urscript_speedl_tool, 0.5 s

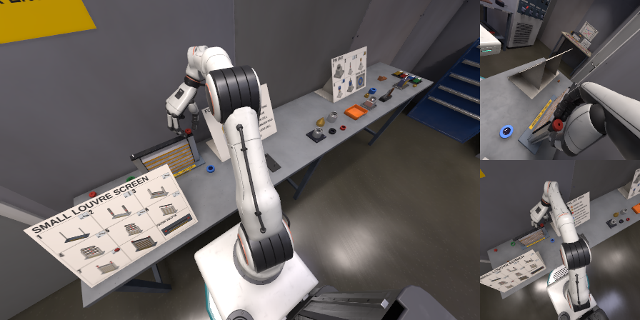R -237 542 602, 0 100 0, -75 0 -66, 35, tips 21 38 176, 33 94 178, 9 95 178, -14 57 93, -30 55 85. Base. Head -34 52. Camera 778, 0 79 62, 100 0 0

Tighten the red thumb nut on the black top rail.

speedl(in_tool([0.000, 0.000, 0.000, 0.00, 0.00, 0.00]), a=5)
rq_move(208)
set_thumb([-0.001, 0.011, 0.000])
set_index([0.000, -0.010, 0.000])
set_middle([0.000, -0.011, 0.000])
set_ring([0.000, 0.000, 0.000])
set_little([0.000, 0.000, 0.000])
set_base([0.000, 0.000, 0.000])
set_head([0.00, 0.00])
